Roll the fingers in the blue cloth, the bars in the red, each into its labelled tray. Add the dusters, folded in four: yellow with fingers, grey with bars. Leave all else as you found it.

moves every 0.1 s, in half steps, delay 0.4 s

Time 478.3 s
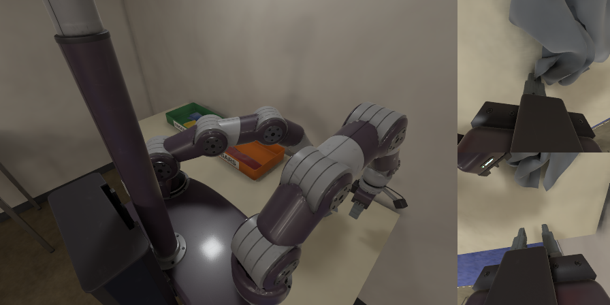C539 R609666368500600500572500569034e568560339 L574689389499600500588500452002e526582381

L487486494
L491488495
L494494498
hold
hold
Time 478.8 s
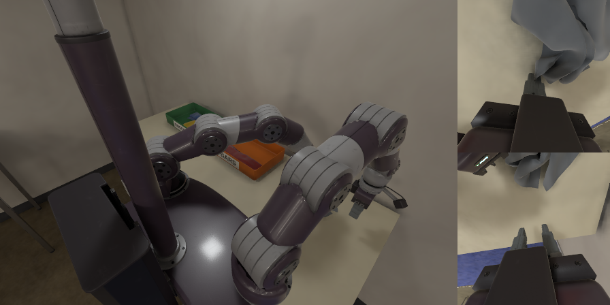C539 R609666368500600500572500569034e568560339 L573688388500600500588500452002e525579381

L485492500500514500500
L473486499500526500500
L467484499500532500500
L467488499500532500500
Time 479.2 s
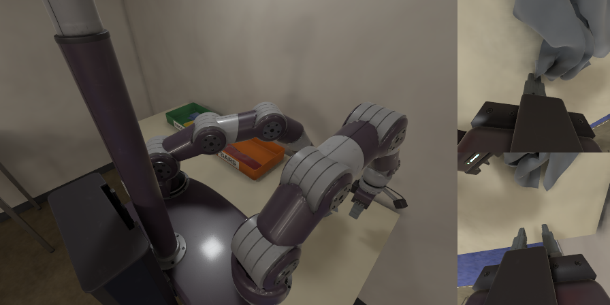C539 R609666368500600500572500569034e568560339 L572687388499600500588500452002e525579381

L465490501500532500500
L465492501500532500500
L458492501500534500500
L450494501499534502500
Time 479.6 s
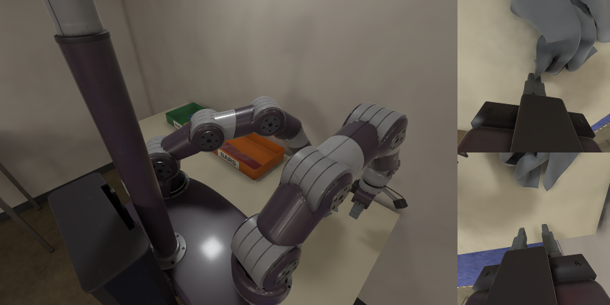C539 R609666368500600500572500569034e568560339 L567685388500600500577500437002e523574381

L444494501499534502500
L440496500499536502500
L440496500500536500500
L440498498500536500500
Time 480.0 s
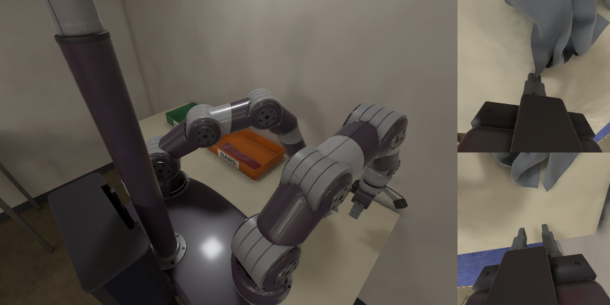C539 R609666368500600500572500569034e568560339 L560683388500600500560500420002e521569381

L445498498500534500500
L453498498502534501500
L465498499501536502500
L475498500499534502500
